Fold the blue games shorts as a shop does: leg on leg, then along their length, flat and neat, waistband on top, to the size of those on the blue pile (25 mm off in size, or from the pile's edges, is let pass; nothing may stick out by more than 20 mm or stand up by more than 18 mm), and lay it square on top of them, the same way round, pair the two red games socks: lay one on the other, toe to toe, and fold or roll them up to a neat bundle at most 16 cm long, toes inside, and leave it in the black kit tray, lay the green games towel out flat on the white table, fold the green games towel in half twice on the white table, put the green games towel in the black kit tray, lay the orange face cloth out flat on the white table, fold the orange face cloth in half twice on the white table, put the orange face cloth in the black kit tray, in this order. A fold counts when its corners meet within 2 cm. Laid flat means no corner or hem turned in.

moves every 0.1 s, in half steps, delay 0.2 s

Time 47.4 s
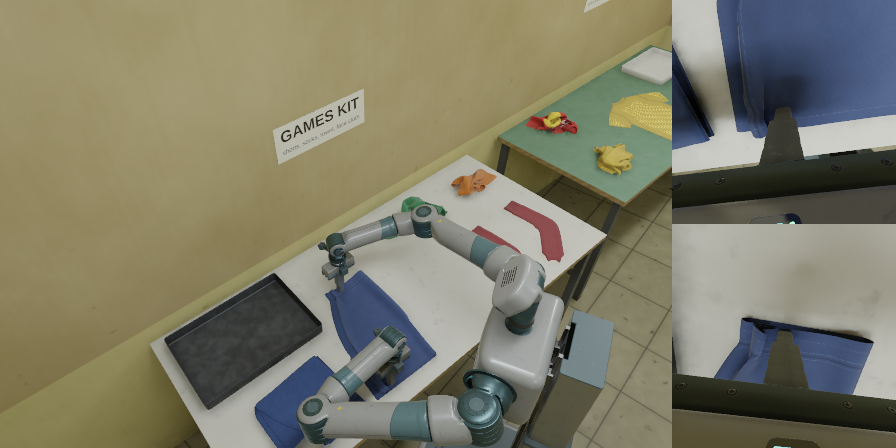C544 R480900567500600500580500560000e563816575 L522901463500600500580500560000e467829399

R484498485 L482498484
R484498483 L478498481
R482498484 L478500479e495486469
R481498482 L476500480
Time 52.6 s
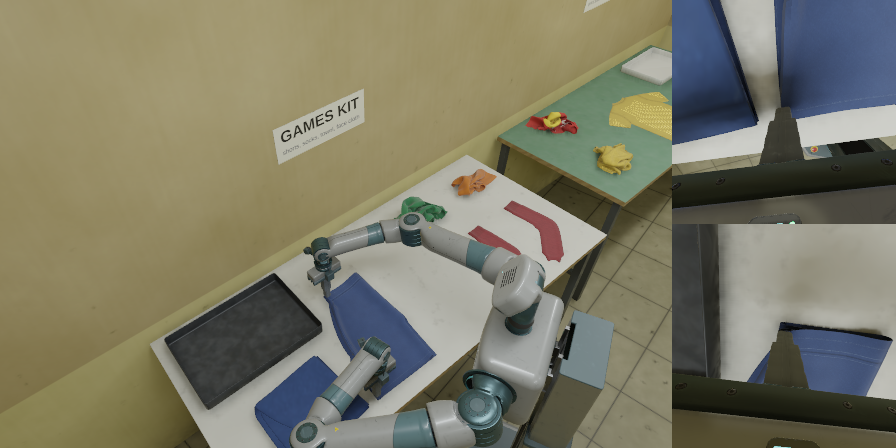C544 R467897557500600500580500560000e551815564 L509898451500600500580500560000e464822379

R501516497 L502518499
R502510499
hold
hold
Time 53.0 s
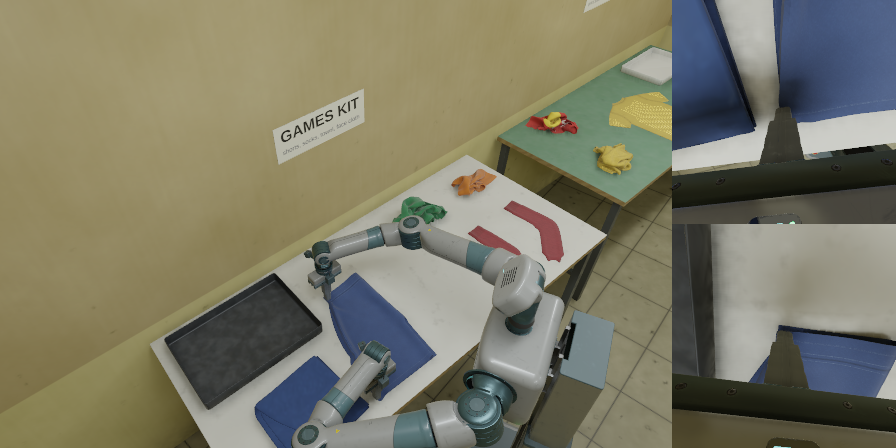C544 R467901557500600500580500560000e551818563 L509902451500600501580500560000e465825379

hold
R502496499e497492497 L502496499
R502486499 L502484499
R502464499 L502464499
R504440500 L503440501
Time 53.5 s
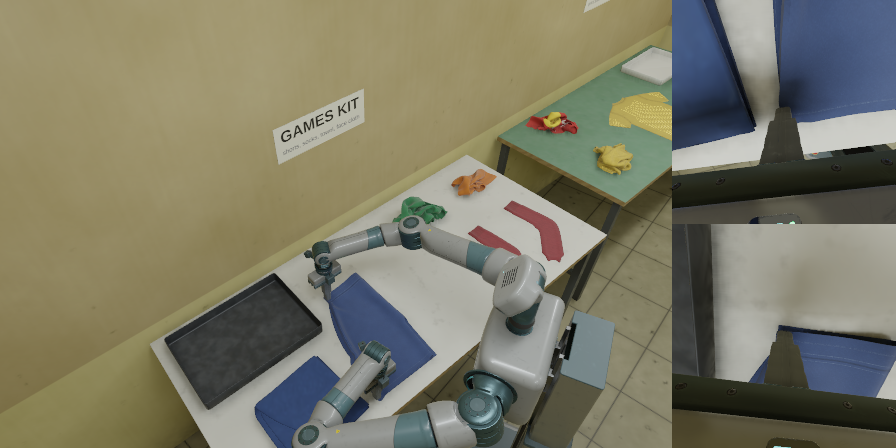C544 R467900557500600500580500561000e551817563 L509901451500600501580500560000e465825379

R518416505 L504420514
R533408514 L507410525
R539414519 L506418532
R537432518 L506434532
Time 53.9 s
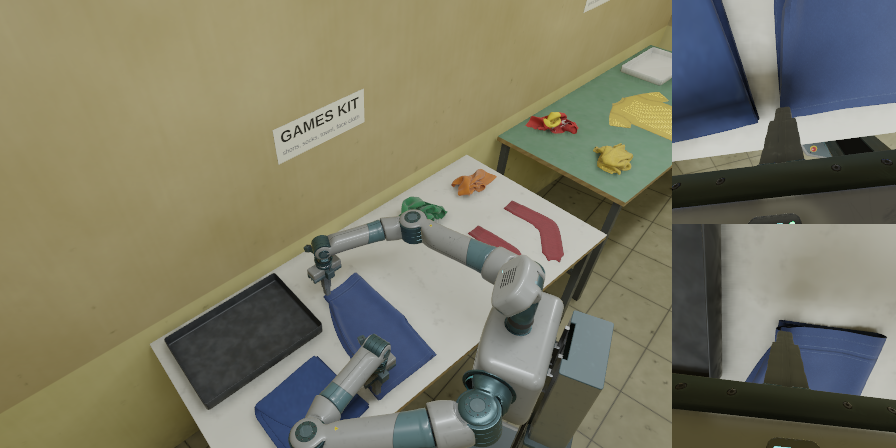C544 R468891558500600500580500561000e552813565 L509892452500600501580500561000e464820380

R525458513 L505460522
hold
hold
hold
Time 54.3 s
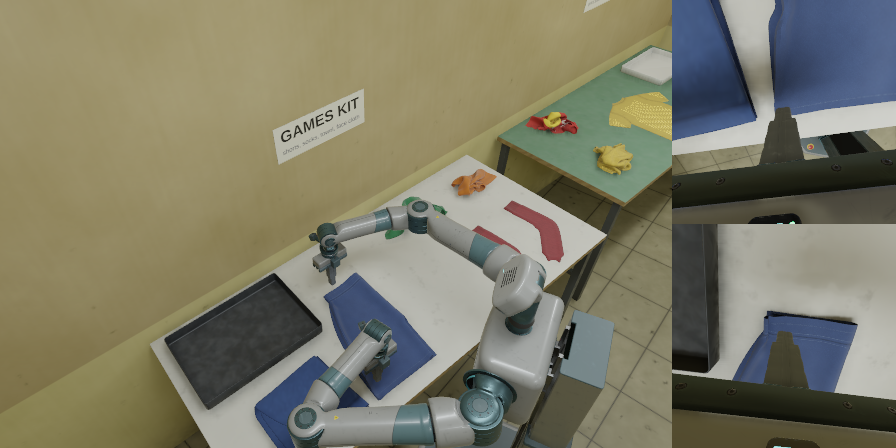C544 R473880561500600500580500561000e558807571 L510882457500600500580500560000e463813386

hold
hold
B501501496
B503504485
R502498499 B506509469
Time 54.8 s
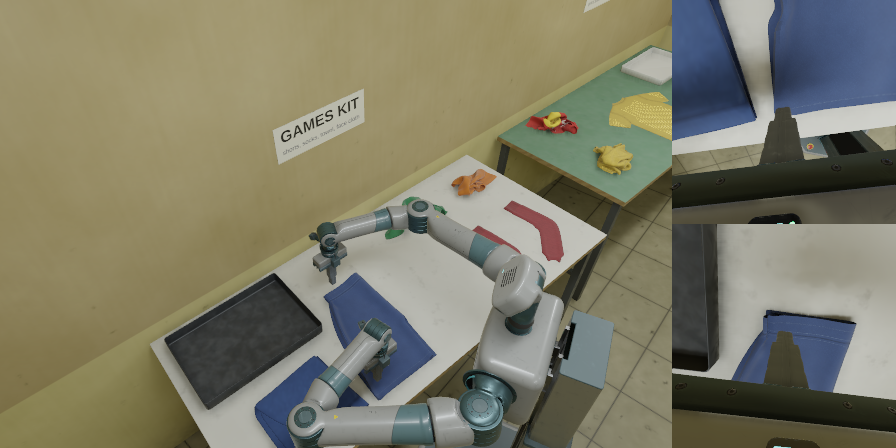C544 R473880561500600500580500560000e558807572 L510881457500600500580500560000e462812387

L500500500 B509513455
B511516444
B513518436
B514519432
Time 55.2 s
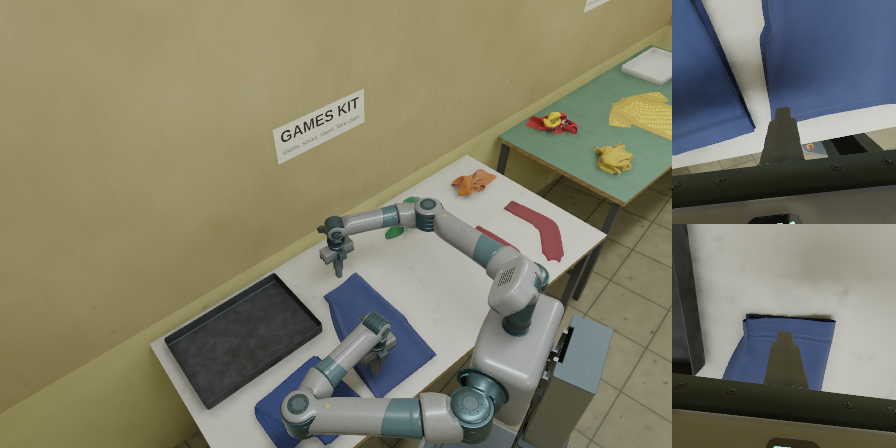C544 R482880571500600500585500553000e567807574 L509881464500600501585500553000e456812398

B514518432
B513517437
B511515446
B508511458
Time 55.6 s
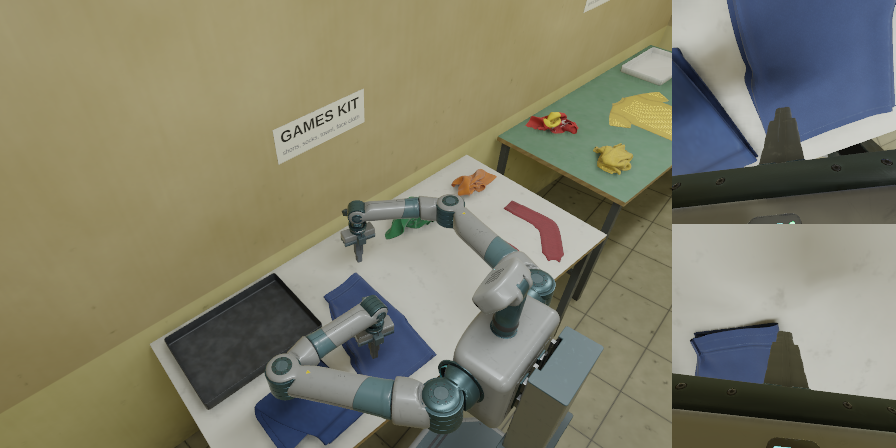C544 R504880590500600500594500535000e588807576 L509881480500600500594500535000e444812426

B505507473
B502503488
hold
hold
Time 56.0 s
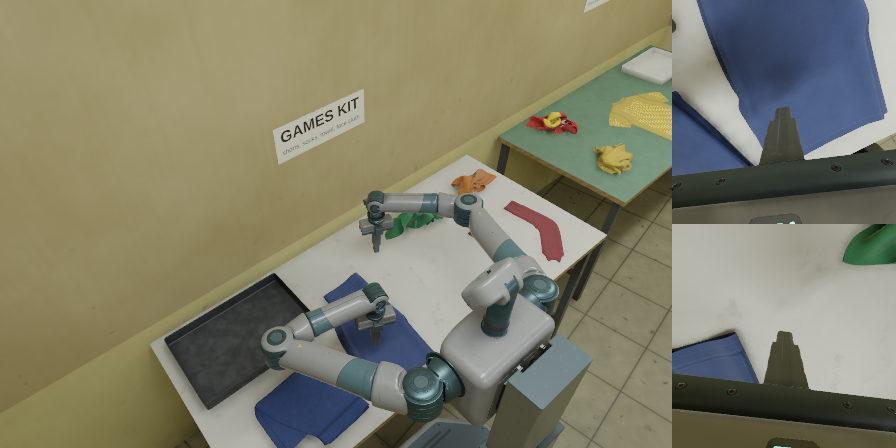C544 R521880601500600500597500522000e603807576 L511881491500600500597500522000e439812447

hold
hold
E499500
E492500
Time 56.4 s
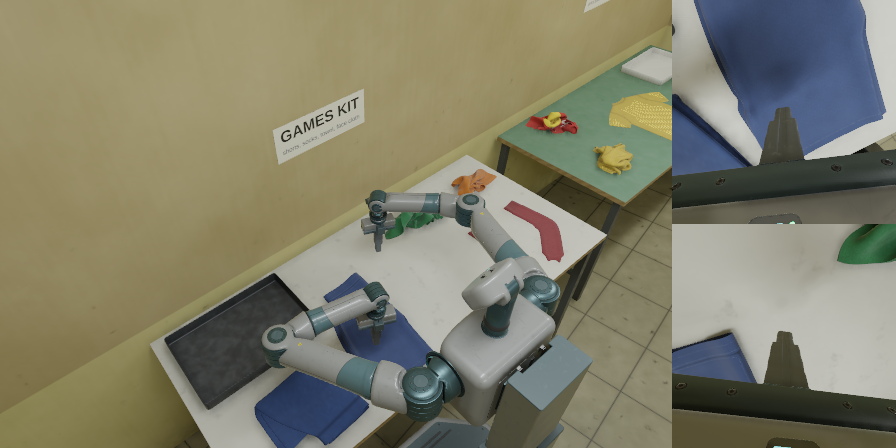C544 R521880601500600500598500522000e603807576 L511881491500600500598500522000e439812447

E484500
E482500
hold
hold
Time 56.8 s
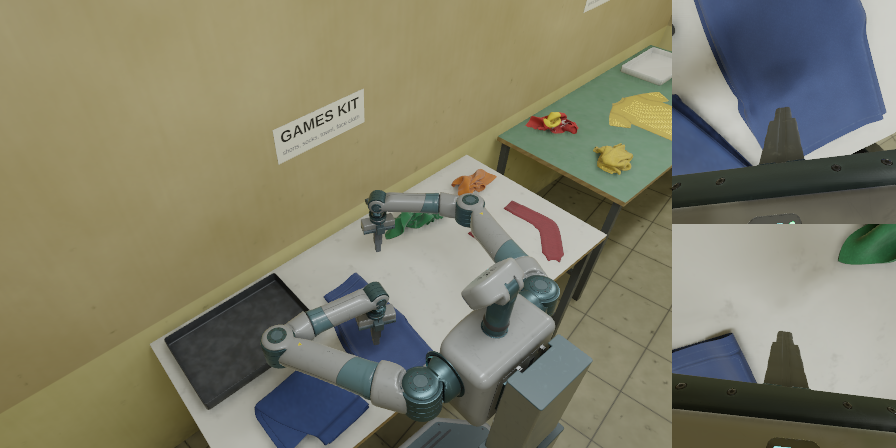C544 R521880601500600500597500522000e602807576 L511881491500600500598500522000e439812447

hold
hold
hold
hold
hold
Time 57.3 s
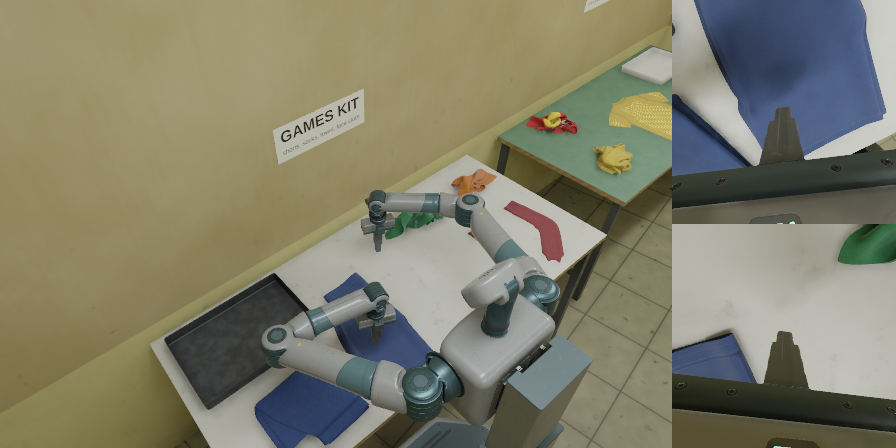C544 R521880601500600500597500522000e602807576 L511881491500600500598500522000e439812447

R499498494500496500540 L496498505500502500540
R496498492500492500540 L492498514500504500540
R491498486500484500540 L483498529500510500540
R486498482499476502535 L472498544500514500528
R481498475499466502500 L462498559500520500500
R479498471499462502500 L458498568501522498500
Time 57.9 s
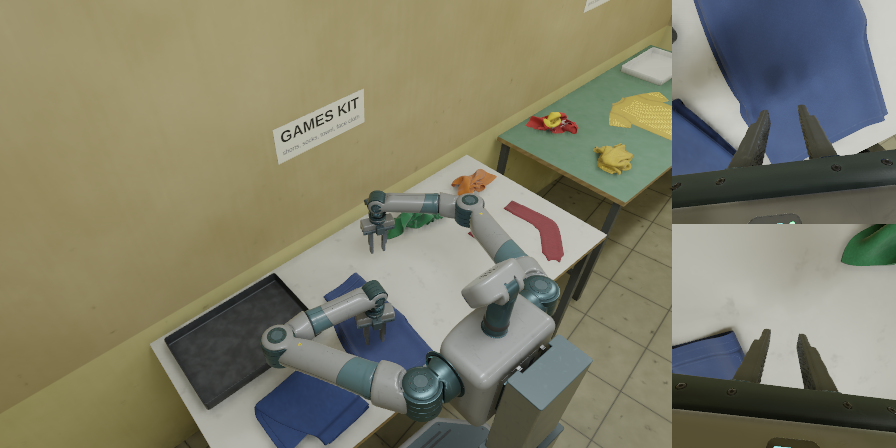C544 R520880600500600500596500528054e601807576 L509881494500600500598500519056e439812447

R477498470499458502500 L455498572501524498500
R477498470498458499500 L455498572501524498500
R477498470498456499500 L457498570500524500500
R479500471497458500500 L457500570500524500500
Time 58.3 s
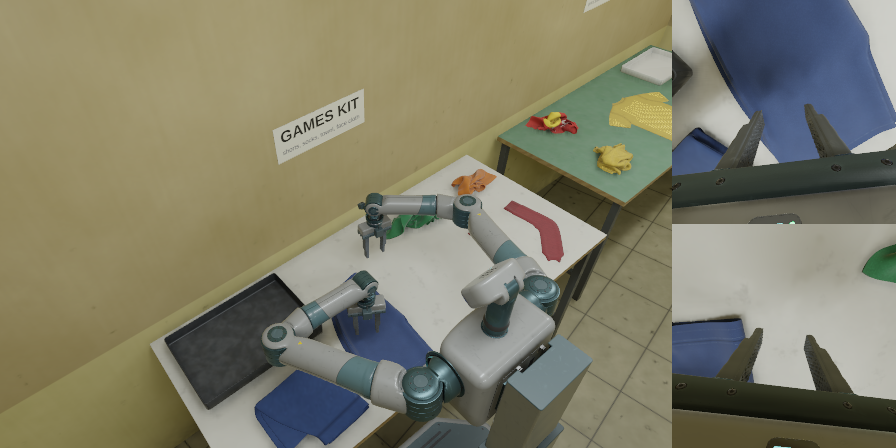C544 R516880596499600499587501549062e599807575 L502881506502600500600499506061e440811448

R479500474499458502500 L458500566500524500500
R481500475499458502500e472500491 L459500564501524498500
R479500474499456502500 L462498564501524498500
R479500474499456502500 L461498561503524500500
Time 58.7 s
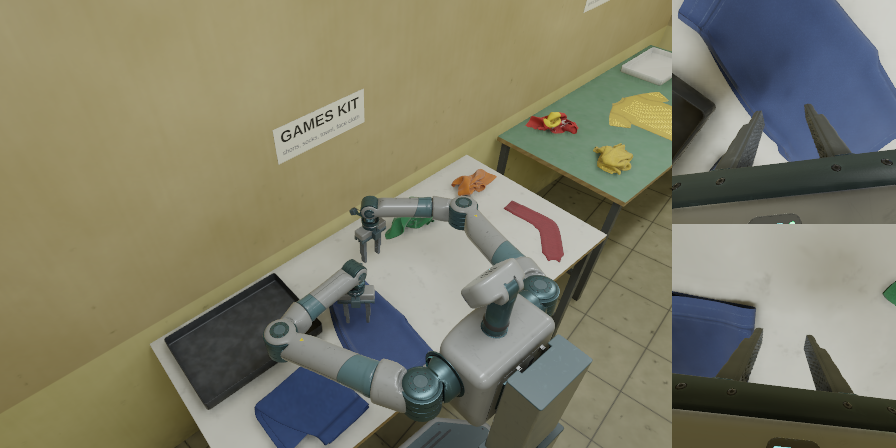C544 R513880592500600498575502567062e596808574 L496882517502600499600498493061e441811451

R480500477497458500500 L464500558502524501500
R481500478497458500500 L465500556502524501500
R483500479500458500500 L466500555500524500500
R483500479500458500500 L467500553501524498500
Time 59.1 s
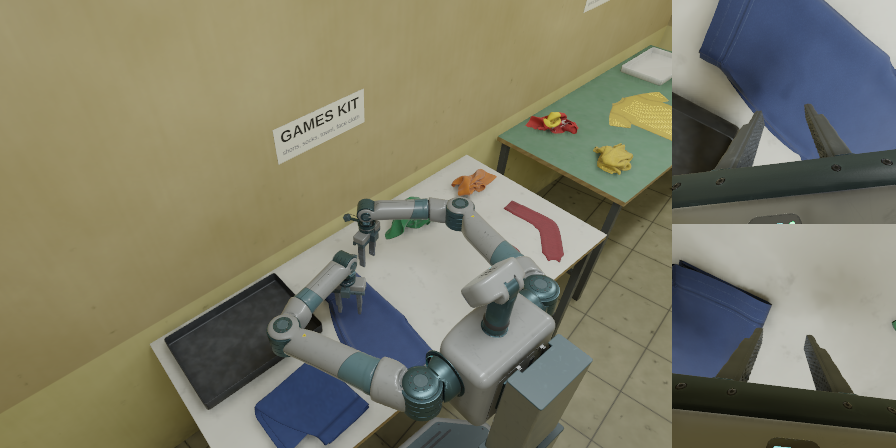C544 R509881588500600497555503583062e592808573 L489882527503600498598497479061e444810455

R485500481499458502500 L470500550501524498500e520494533
R485500483499458502500e474502488 L471500548501524498500e519494532
R486502482499458502500e474500488 L472498547502526501500e522496537
R485500483499456502500 L474498543500526500500
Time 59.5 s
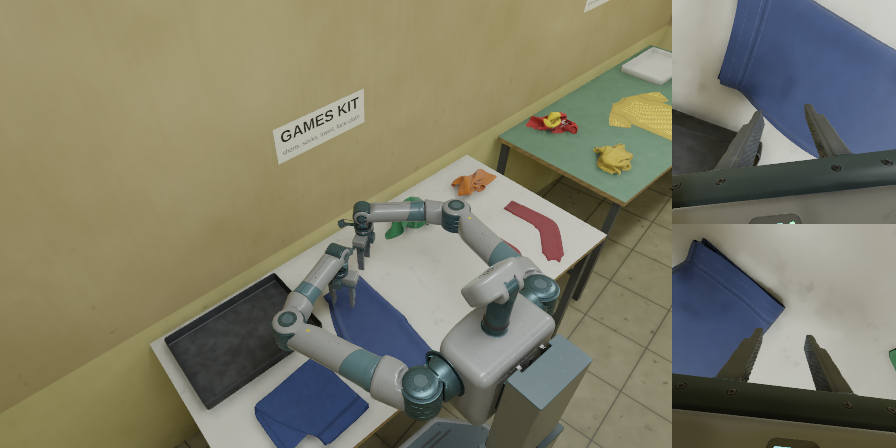C544 R506881585501600496533503594062e589808571 L483882537504600497594495465061e447810460

R488502483497456500500 L474500541500524500500
R488502486497458500500 L475500539500524500500
R488502486500458500500 L478502536503524500500
R488502486500458500500 L479500534503524500500
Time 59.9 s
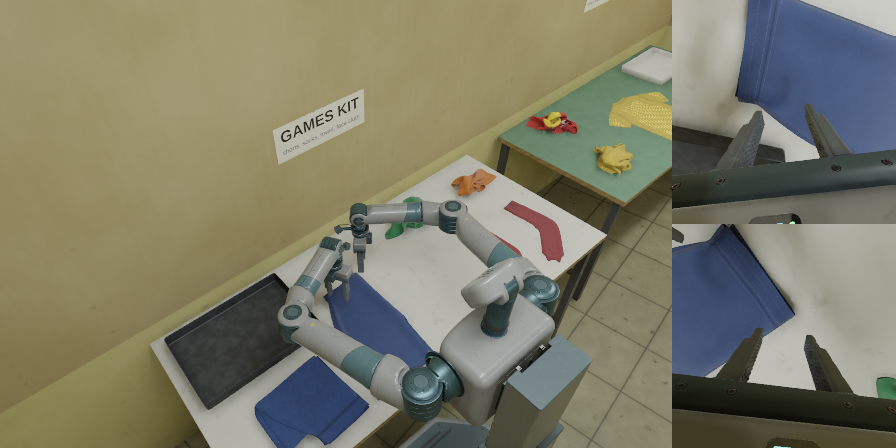C544 R503882582501600495505505600062e585808569 L478882545504600496587494450061e451810467

R490502487499458502500 L481502531500524500500
R491502488499458502500 L484500528500524500500
R493502490499458502500 L486502525500524500500
R493502490499456502500 L487502523500524500500
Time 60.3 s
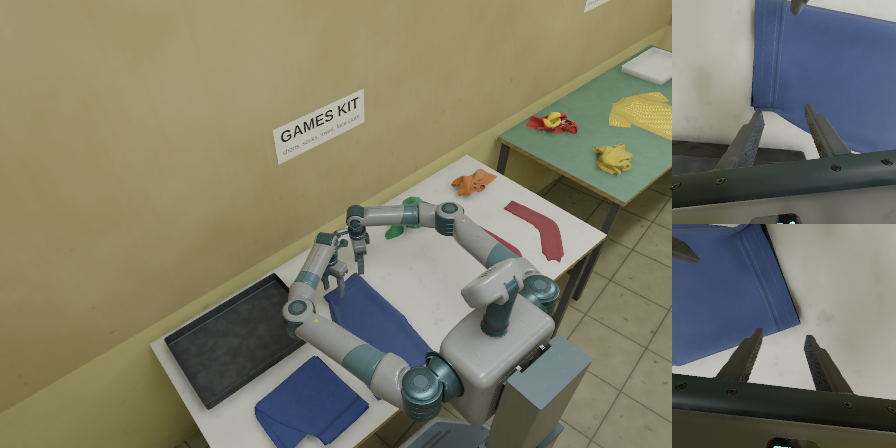C544 R501882580502600495483506598062e583809568 L475883551505600496580494440061e454810470

R492502491497456500500 L488502519500524500500
R493504492498458499500 L489502517501524498500
R496504495500462500500e480498490 L492502514501522498500
R498504493500466500500 L493502512500520500500
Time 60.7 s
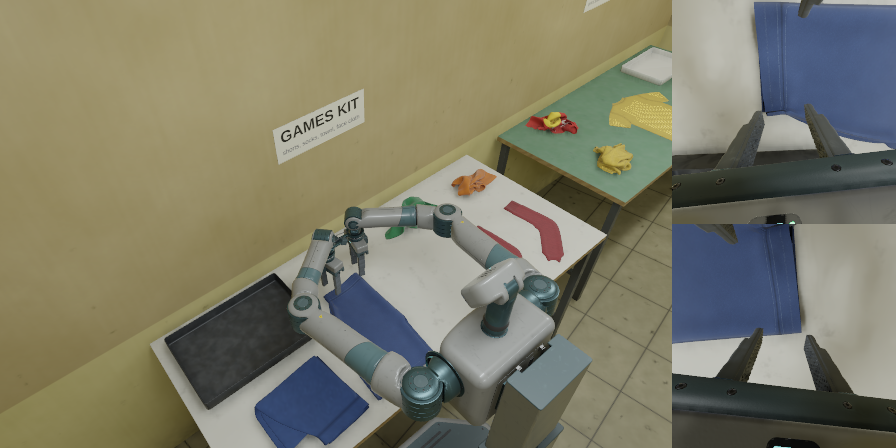C544 R499883579503600494456507589062e580810567 L472884556505600495569493428061e458810475

R496504495499478502500 L497506510500514500500
R495508496 L498508509
R496514499500496500500 L497516508
R496518499 L495520506500500500500
